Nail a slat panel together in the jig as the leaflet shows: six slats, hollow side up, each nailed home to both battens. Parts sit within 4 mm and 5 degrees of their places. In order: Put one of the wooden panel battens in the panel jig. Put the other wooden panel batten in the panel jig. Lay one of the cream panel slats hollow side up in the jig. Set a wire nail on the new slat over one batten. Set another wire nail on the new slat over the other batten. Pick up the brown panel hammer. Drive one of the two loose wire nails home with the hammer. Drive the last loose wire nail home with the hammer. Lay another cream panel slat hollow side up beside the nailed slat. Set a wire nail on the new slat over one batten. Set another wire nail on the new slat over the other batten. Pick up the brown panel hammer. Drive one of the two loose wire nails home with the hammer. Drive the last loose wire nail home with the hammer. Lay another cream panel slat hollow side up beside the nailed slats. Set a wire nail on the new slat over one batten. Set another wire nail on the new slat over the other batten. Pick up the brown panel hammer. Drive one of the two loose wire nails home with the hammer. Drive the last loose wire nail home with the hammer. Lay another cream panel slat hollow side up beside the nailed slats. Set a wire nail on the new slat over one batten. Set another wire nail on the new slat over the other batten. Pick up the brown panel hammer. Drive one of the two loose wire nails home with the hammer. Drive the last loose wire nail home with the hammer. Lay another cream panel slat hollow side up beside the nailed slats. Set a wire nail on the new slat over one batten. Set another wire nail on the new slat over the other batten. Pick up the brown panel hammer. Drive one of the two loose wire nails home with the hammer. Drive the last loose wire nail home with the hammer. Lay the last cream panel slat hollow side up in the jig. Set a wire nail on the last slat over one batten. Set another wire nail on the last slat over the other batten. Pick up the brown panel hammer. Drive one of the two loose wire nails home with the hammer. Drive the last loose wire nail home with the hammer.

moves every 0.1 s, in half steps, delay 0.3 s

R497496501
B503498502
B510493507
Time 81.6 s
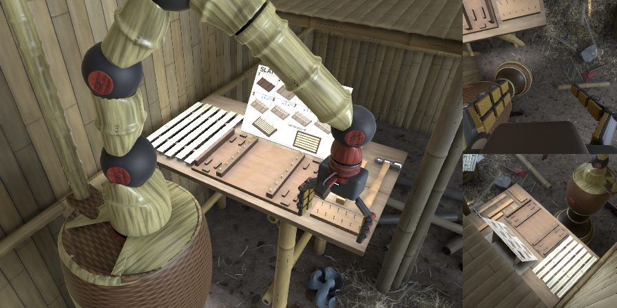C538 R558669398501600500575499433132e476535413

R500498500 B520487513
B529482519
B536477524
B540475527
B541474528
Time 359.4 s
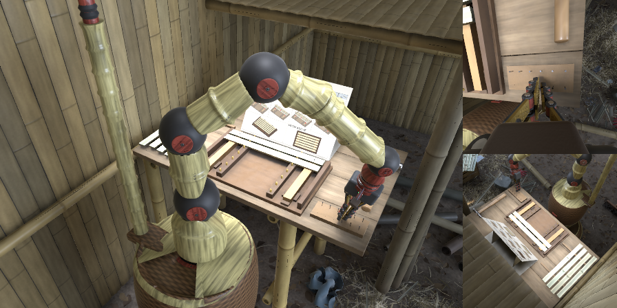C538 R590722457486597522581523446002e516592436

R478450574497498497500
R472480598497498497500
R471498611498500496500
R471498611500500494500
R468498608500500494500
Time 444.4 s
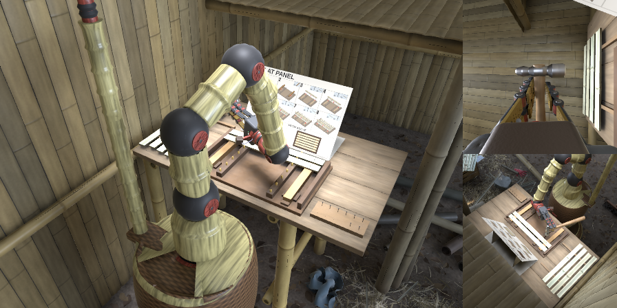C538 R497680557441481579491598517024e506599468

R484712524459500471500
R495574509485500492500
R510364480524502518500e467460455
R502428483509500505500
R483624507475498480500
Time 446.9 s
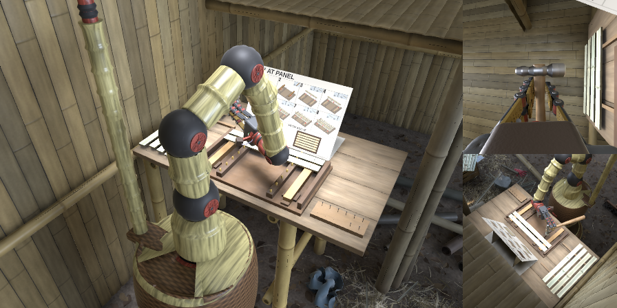C538 R497680555441480578490598518023e505600467

R485712526459502471500
R498552506490502494500
R510358480524500518500
R502448486503500503500
R486630507476500482500
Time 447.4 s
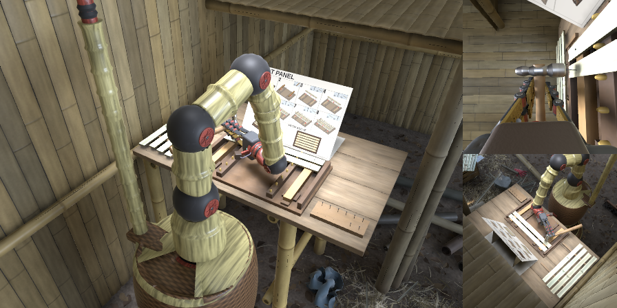C538 R495707560440499580502600503024e511609475

R498546506497500500500
R512364487527500521500
R502446489503500503500
R483624504475500480500
R496544504496500499500
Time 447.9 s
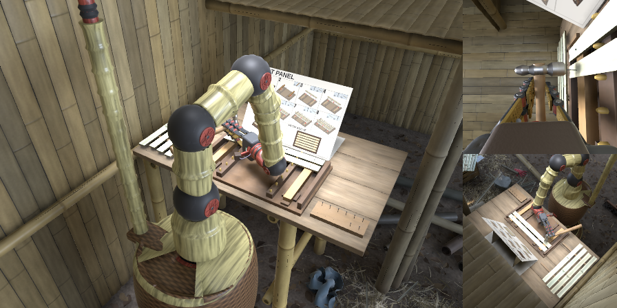C538 R496700559441493581497600507024e511609475

R515366486527500521500
R502450489504500504500
R483626504475498480500
R496544504496500499500
R515364486525500520500
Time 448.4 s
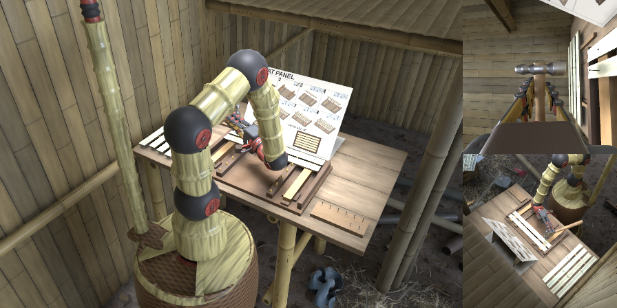C538 R496694558441490580495599509023e508604471

R502448489503500503500
R483626504475498480500
R496544504497500500500
R515364486527500521500
R503448487503500500500
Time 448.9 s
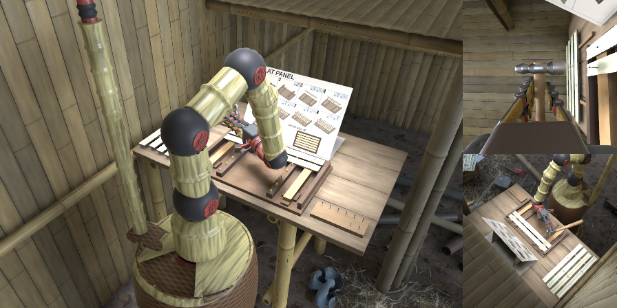C538 R494699557440497580501600504023e507603470

R483626504476500479500
R496544504496500499500
R515364486527500521500
R503450487503500503500
R483628504475498480500
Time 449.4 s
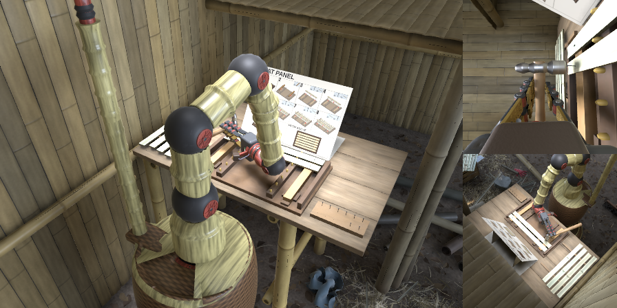C538 R494708558440499580503600503024e510608474

R496544504496500499500
R515362486525500520500
R502448489503500503500
R483626504476500479500
R495546503496500499500
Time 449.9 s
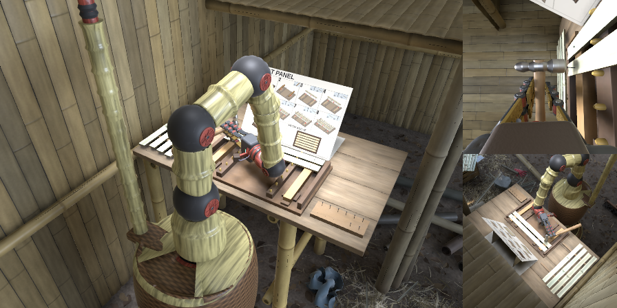C538 R495701558441493581498600507023e511610475

R513364485527500521500
R504448490503500503500
R485626505476498479500
R496546504496500499500
R513366485527500521500
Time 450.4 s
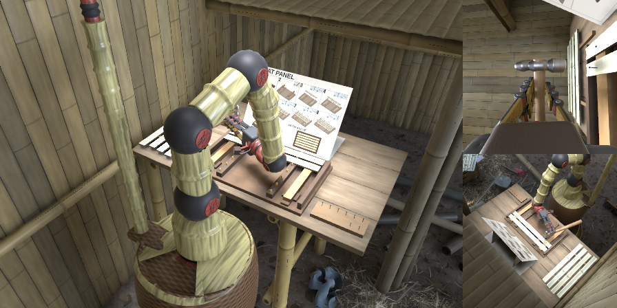C538 R495695557441490580495599509023e508605471

R502450489503500503500
R483628504475498480500
R496546504496500499500
R516344485531500522500
R514316469530500521500
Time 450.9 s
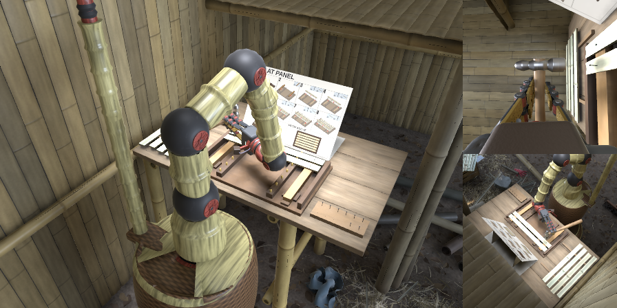C538 R493700556440497580500600505023e508603470

R500412476516498509500
hold
hold
hold
hold
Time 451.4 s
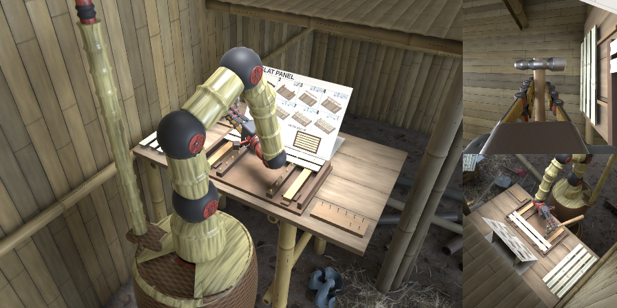C538 R495683553442481579491598517023e505601467

hold
hold
hold
hold
hold
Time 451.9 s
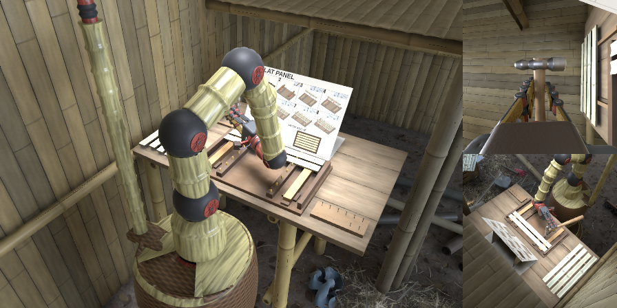C538 R495683554441481579490598517023e506602468

R497492500500500497500
R492510506493500493500
R486624519472500478500
R484708524458500469500
R498554506490500494500
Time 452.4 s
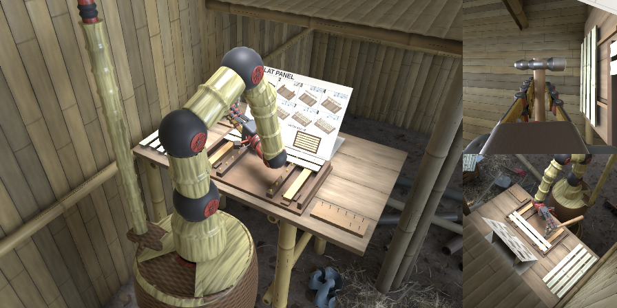C538 R495684555441482579492598516023e506601468

R510358482524502518500
R502448486503502503500
R486630504475500480500
R498548506496498499500
R512366489527500521500
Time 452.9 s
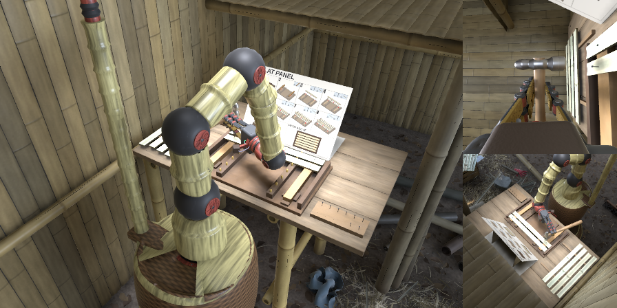C538 R494690557441492580498600508023e506603469

R502450489504500504500
R486628501476500479500
R497544503496500499500
R512362489527500521500
R502450489504500504500
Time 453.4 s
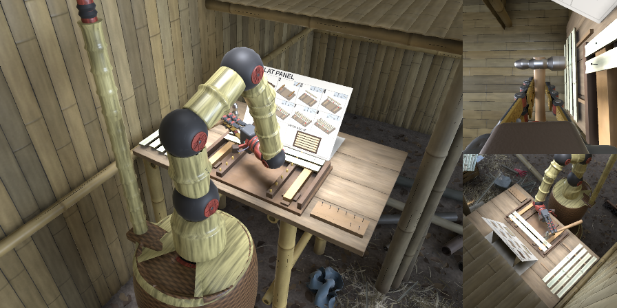C538 R493694556441496580500600505023e506602469

R487628502476500479500
R497544503496500499500
R512362489527500521500
R502448489504500501500
R485626502476498479500
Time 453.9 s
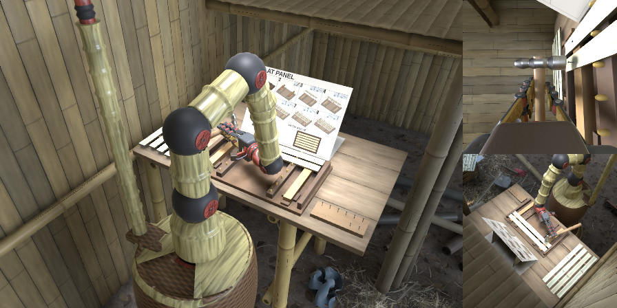C538 R491709557440503580505600500024e509607473

R497544503496500499500
R513362488527500521500
R502446489503500503500
R485624502476498479500
R496544504496500499500
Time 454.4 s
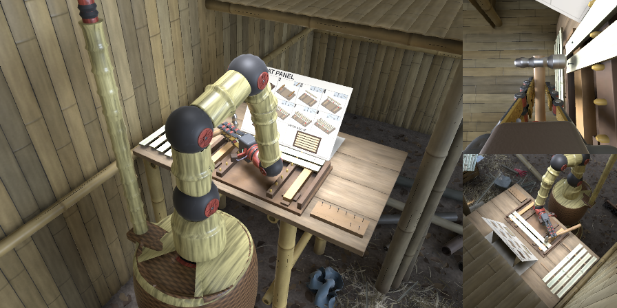C538 R493702558441496581500600504023e509609474

R513364488527500521500
R502448489503500503500
R486626501476500479500
R497544503496500499500
R513362488525500520500
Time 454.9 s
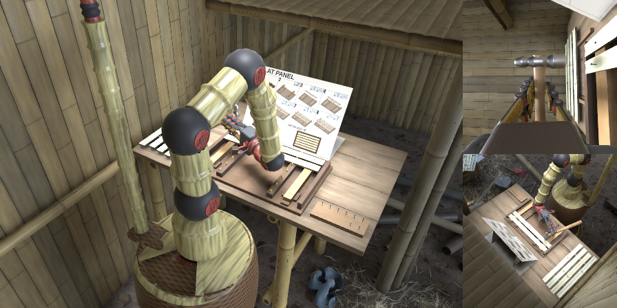C538 R493692556441492580497600508023e506604470

R504448490503500503500
R486626504476500479500
R496546504496500499500
R513364488525500520500
R502448489504500501500
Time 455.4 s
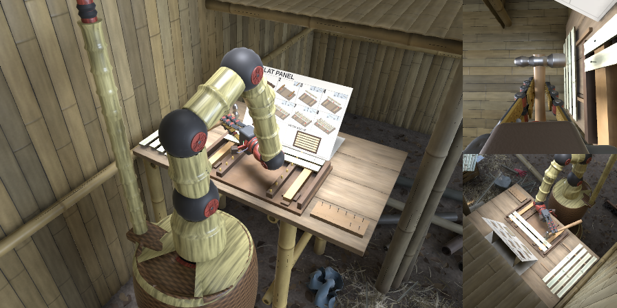C538 R492695556441496580500600505023e506602469

R486626501476498479500
R496546504496500499500
R512364489527500521500
R502448489503500503500
R486628501476500479500
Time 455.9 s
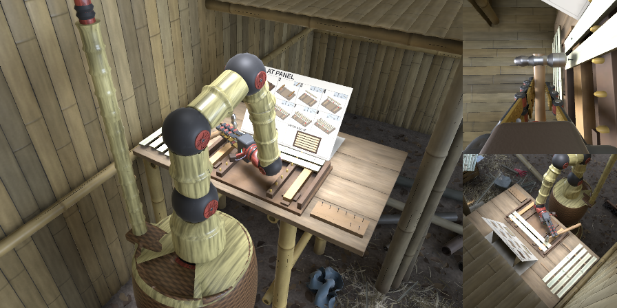C538 R491707556440503580505600499022e508607473

R497546503496500499500
R513342485530500524500
R511312472530498521500
R499412477
R500486497507498504500
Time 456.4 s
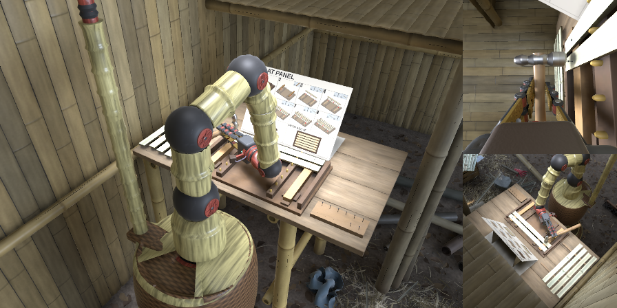C538 R492702557441496581499600504022e509609474

R505498507
hold
hold
hold
hold
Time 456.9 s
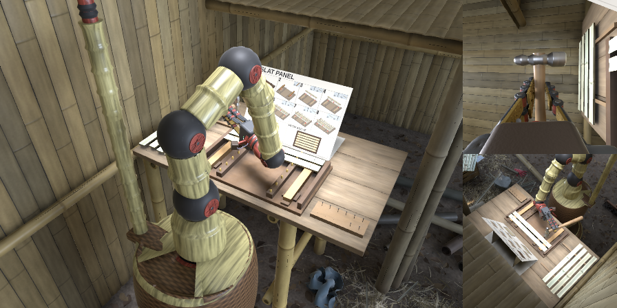C538 R493685555441484579493599515022e504601467

hold
hold
hold
R492630515473502482500
R486722525456502469500
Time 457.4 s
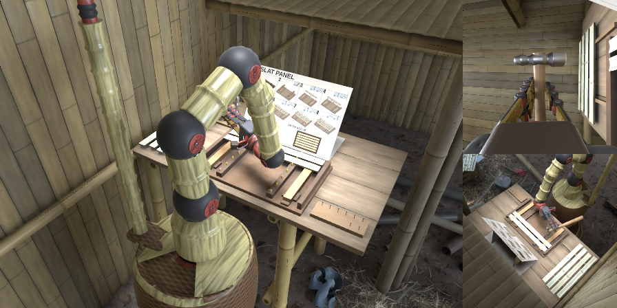C538 R492684554441484579493599515022e504600467

R495566506488502492500
R510360482525502517500
R502450486502500504500
R488630505475500480500
R498546506496500499500
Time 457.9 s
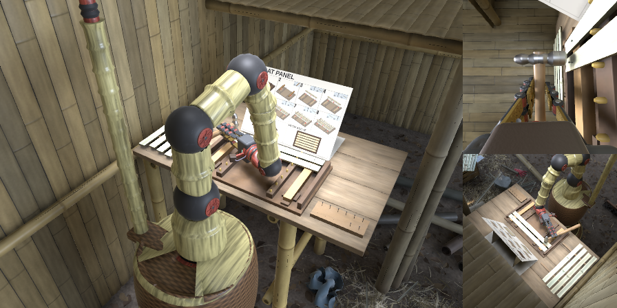C538 R492702557441497581500600504022e509608474

R512364489527500521500
R504448490503500503500
R486626501476500479500
R497546503496500499500
R512364489525500520500
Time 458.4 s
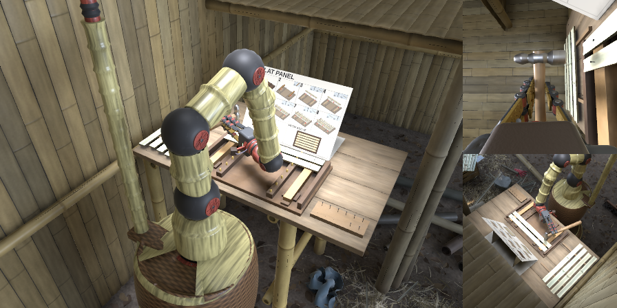C538 R492693556441492581497600507022e506604470

R504448490503500503500
R486626501476500479500
R496546504496500499500
R512364489527500521500
R504450490504500501500
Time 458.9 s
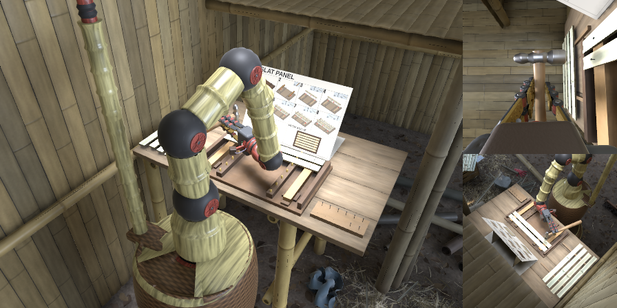C538 R490702555440501580503600501022e505602468

R486628501476498479500
R497544503496500499500
R511364488525500520500
R502450489504500501500
R486626501476498479500
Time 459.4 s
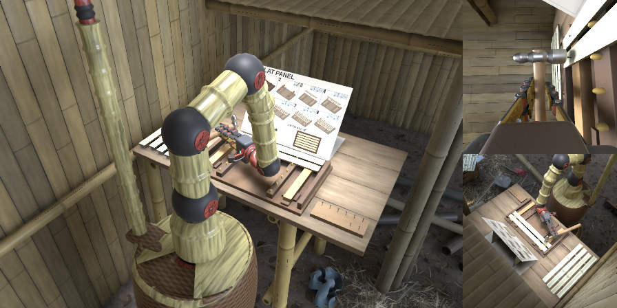C538 R489711556440504580505600499023e508607473

R496546504496500499500
R512364489525500520500
R504448490504502501500
R486626501476500479500
R496546504496500499500
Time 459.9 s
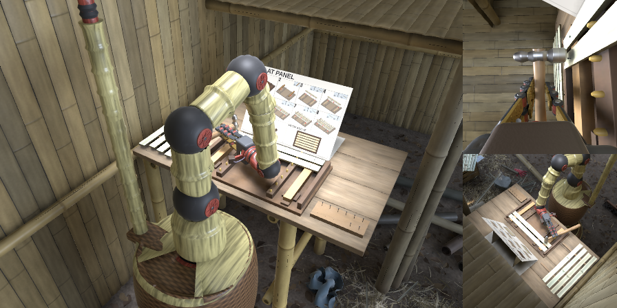C538 R491703557441497581500600503022e509609474

R513342488530500524500
R513314474530500521500
R500412476
R501486496507498504500
hold
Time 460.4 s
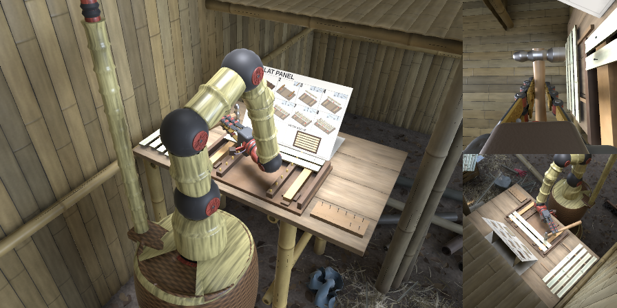C538 R491689555442489581495599510022e505603469

hold
hold
hold
R500494497503500500500
hold
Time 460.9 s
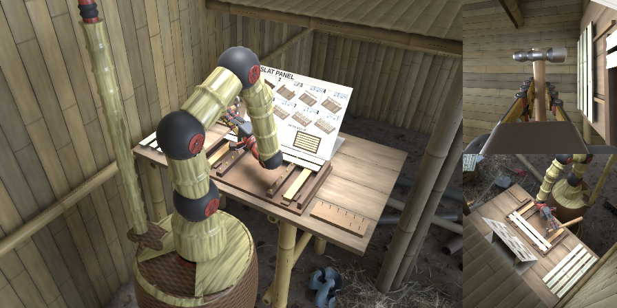C538 R491686554441485579492599513022e503600466

hold
R518494486499500499500
R538494472496500496500
R564494455493500493500
R582496444491500492500
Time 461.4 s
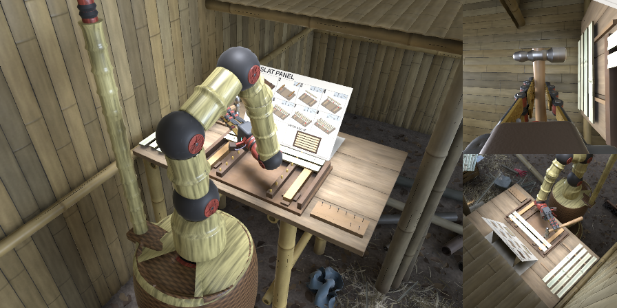C538 R491685553441484579493599514022e503601466

R592496438488500492500
R595496437488500492500
R594496439488500492500
R596496443487500491500
R599498446487500491500
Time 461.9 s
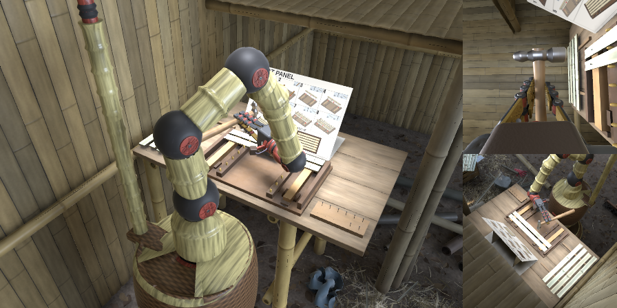C538 R510685540440495580498600504022e508597457

R600500450487500488500
R602504457482498484500
R604506461478496480500
R606506468477496477500
R607508472477496477500
